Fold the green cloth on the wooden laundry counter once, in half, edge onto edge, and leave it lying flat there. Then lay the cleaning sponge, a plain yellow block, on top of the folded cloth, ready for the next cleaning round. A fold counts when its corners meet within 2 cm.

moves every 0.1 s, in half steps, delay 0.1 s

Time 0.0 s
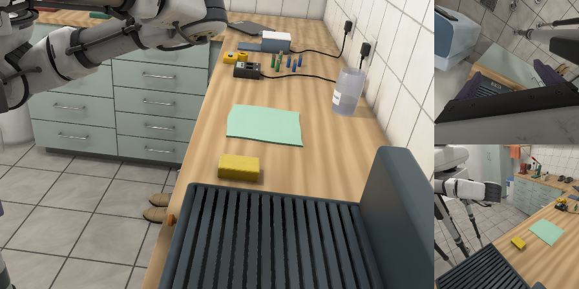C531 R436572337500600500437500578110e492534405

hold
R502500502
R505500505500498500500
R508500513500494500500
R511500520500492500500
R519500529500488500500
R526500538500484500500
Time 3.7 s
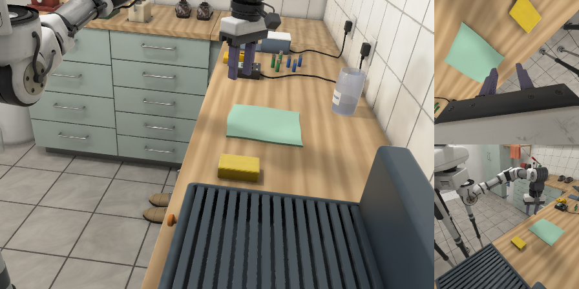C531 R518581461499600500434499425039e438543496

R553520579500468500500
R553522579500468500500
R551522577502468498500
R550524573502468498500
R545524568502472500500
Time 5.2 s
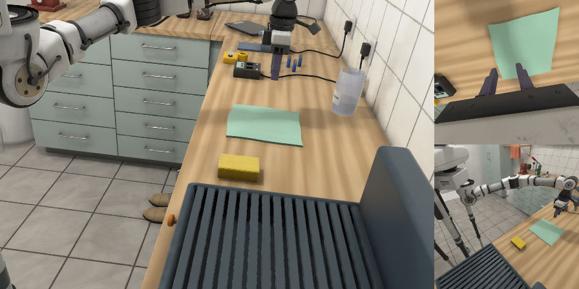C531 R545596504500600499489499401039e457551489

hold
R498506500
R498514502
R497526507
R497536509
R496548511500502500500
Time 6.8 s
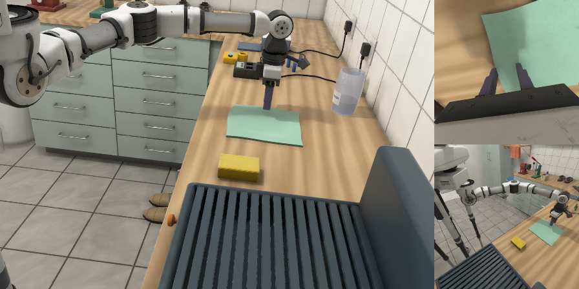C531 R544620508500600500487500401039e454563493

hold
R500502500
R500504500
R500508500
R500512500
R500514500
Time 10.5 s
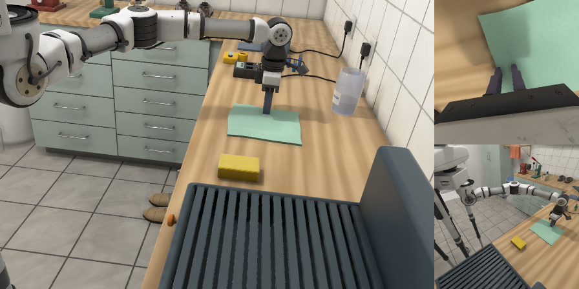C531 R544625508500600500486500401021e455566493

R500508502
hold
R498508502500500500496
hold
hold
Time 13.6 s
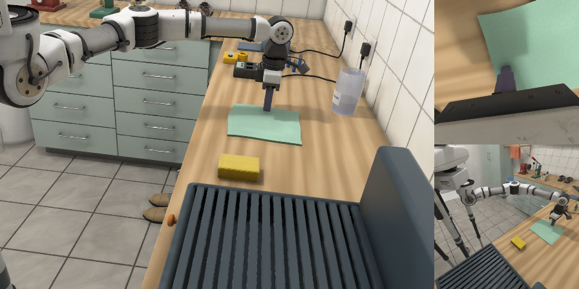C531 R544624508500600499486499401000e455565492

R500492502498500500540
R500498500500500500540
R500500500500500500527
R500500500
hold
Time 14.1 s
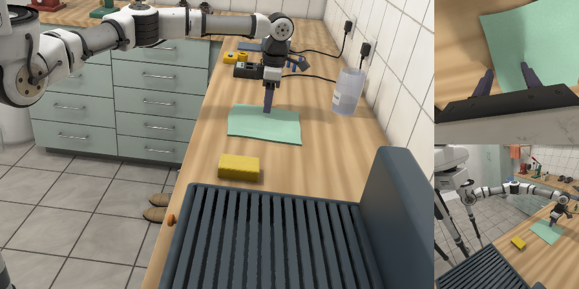C531 R544622508499600498486498401065e455564492

hold
R500502500
R500506498
R500510498
R500512498
R500514498498500500500
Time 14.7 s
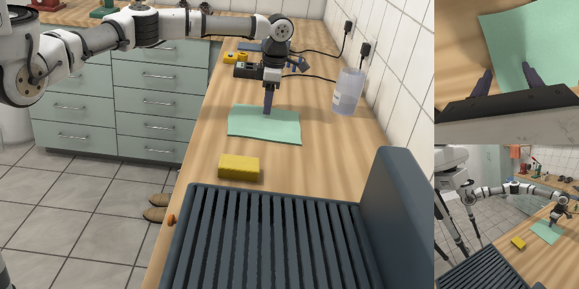C531 R544623508499600498486497401064e455565492

R500514498
R500510498
R500506498
hold
hold
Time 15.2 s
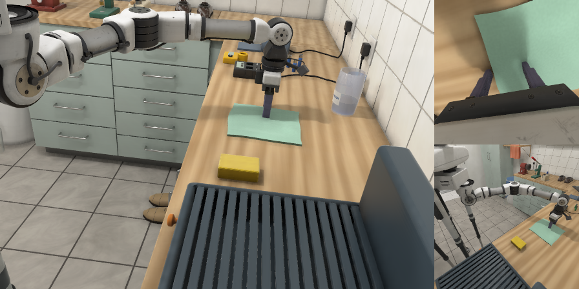C531 R544625507499600496486496401064e455566492

R500504500
R500502500502500500495
hold
hold
hold
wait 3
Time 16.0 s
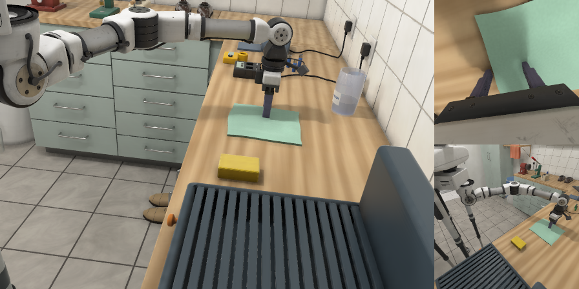C531 R544625507500600497486497401064e455566492

hold
R500504502502500500495
hold
hold
R500504502500498500494
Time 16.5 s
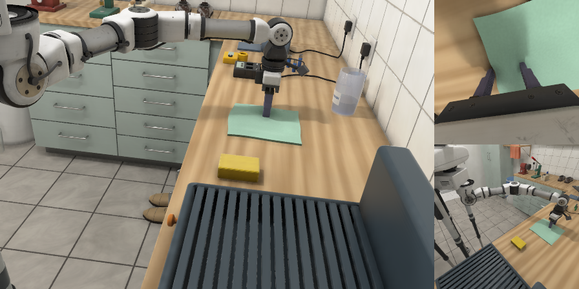C531 R544625507500600497486497401055e455566492

hold
hold
hold
R500504502502500500495
hold
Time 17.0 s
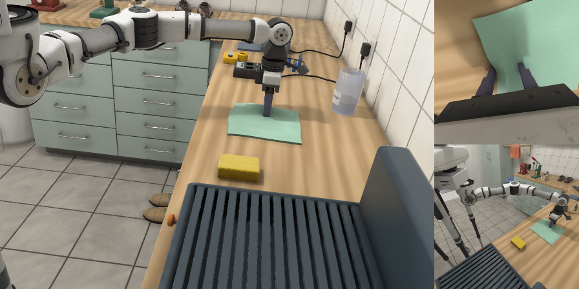C531 R544625507500600497487497401044e455566492

hold
R500504502502500500495
hold
hold
hold
R498504502500500502494
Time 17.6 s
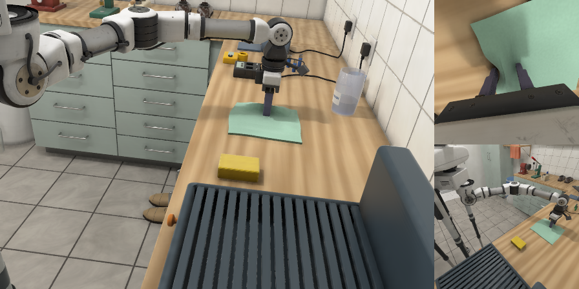C531 R544625507500600498486498401039e455566493

hold
hold
hold
R500504502502500500493
hold
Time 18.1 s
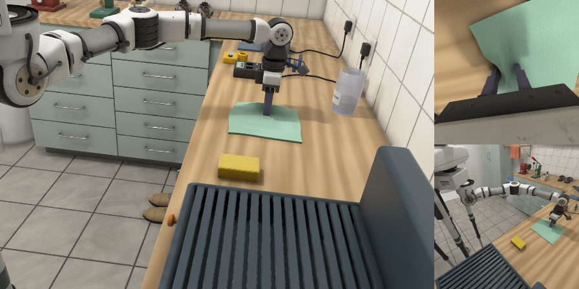C531 R544625507499600497486497401033e455566492

hold
hold
R498504502500500500494
hold
hold
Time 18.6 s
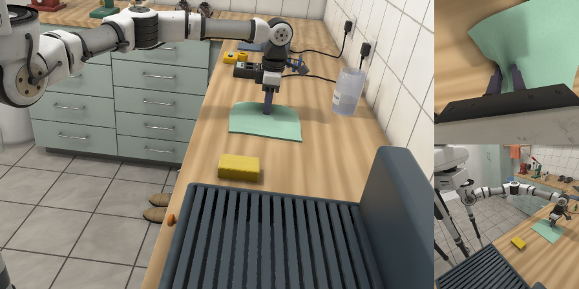C531 R544625507500600497486497401021e455566492

hold
R500504502500498500494
hold
hold
hold
R498504502502500500494
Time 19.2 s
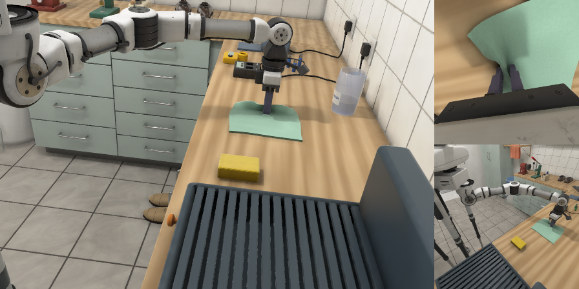C531 R544625507500600497487497401015e455566492

hold
hold
hold
R500504500500500502495
R500504500500500502495
R500504500
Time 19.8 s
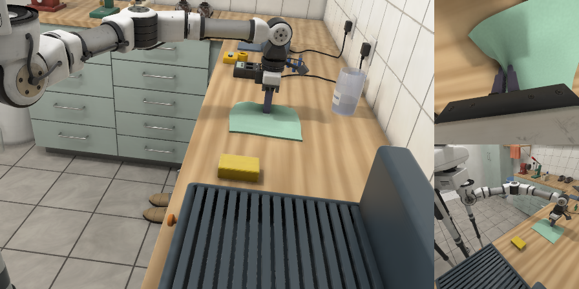C531 R544625507500600498487498401005e455566492

hold
hold
R500504500500500500490
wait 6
R500500500
R500496498502500500500
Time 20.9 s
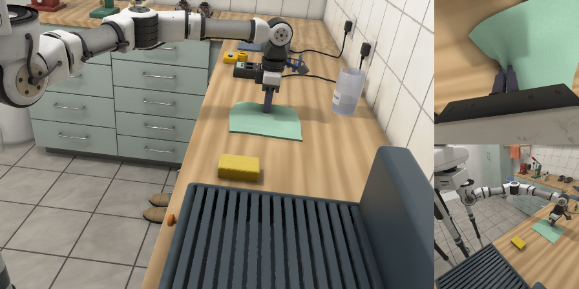C531 R544625507500600498487498401004e455566492

R500490498506500499500
R498484498510500498500
R497478496514500498500
R499474494520500499500
R501470492524500498500
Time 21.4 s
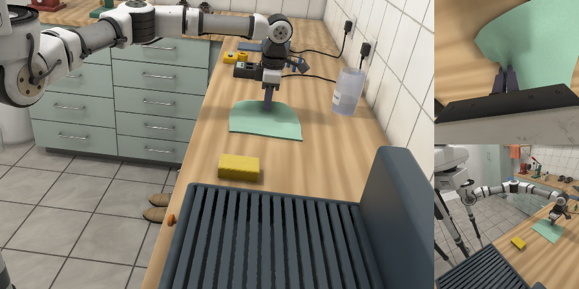C531 R543621507501600506487506401004e453563493

R498472490526500496500
R498474488526500496500e488476502
R497474484528500498500
R499476480530500497500
R498478478530500497500
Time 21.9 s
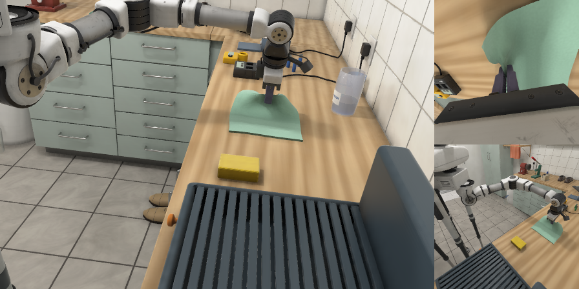C531 R543613503504594533488533407004e451553493

R497480478528500496500
R497482478528500496500
R497486480524500498500
R499488484520500499500
R500492490514500498500
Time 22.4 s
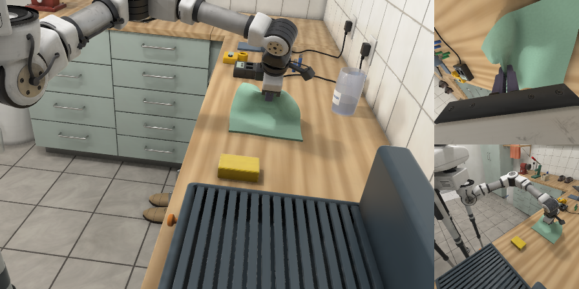C531 R542609498507585552489553416004e452548491

R499496492508500499500
R499500496504500499500
hold
hold
hold
